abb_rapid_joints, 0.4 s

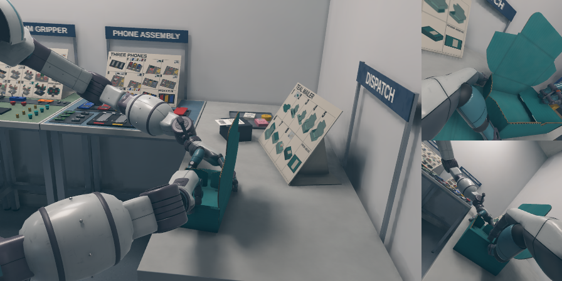R joints 49 46 -41 97 113 -46 -71, 683 -110 926, 22 52 -82, 16 81 56, 5, tips 21 50 151, 30 76 155, 6 76 155. L joints 56 49 -57 89 114 -28 8, 722 122 879, -15 -85 -50, -99 16 2, 119, tips 12 17 149, 33 -155 141, 6 -156 149. Torso joints 515. Base. Camera 705 -994 1447, 2 93 -36, 100 -1 4
T_ROB_R: MoveAbsJ [49.0,45.8,-40.6,96.7,112.8,-45.8,-70.8], vmax, fine, tool0;
T_ROB_R: g_MoveTo 5.1;
T_ROB_R: Set_thumb [20.6,50.4,150.9];
T_ROB_R: Set_index [29.8,76.1,155.2];
T_ROB_R: Set_middle [5.7,75.8,155.2];
T_ROB_L: MoveAbsJ [55.6,48.6,-56.9,89.0,114.0,-28.1,8.4], vmax, fine, tool0;
T_ROB_L: g_MoveTo 119.0;
T_ROB_L: Set_thumb [11.5,17.0,149.4];
T_ROB_L: Set_index [33.0,-154.5,141.1];
T_ROB_L: Set_middle [5.9,-156.3,149.0];
Set_torso [515.0];
Set_base [0.0,0.0,0.0];

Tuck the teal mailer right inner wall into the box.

T_ROB_R: MoveAbsJ [49.9,45.7,-42.1,96.5,110.8,-45.7,-68.9], vmax, fine, tool0;
T_ROB_R: g_MoveTo 0.2;
T_ROB_R: Set_thumb [22.3,57.4,148.6];
T_ROB_R: Set_index [29.4,67.8,152.9];
T_ROB_R: Set_middle [5.9,70.5,153.3];
T_ROB_L: MoveAbsJ [55.8,48.5,-56.9,88.9,114.0,-28.3,8.3], vmax, fine, tool0;
T_ROB_L: Set_thumb [11.7,13.1,150.7];
T_ROB_L: Set_index [33.1,-151.1,143.5];
T_ROB_L: Set_middle [6.0,-156.9,148.2];
Set_torso [513.8];
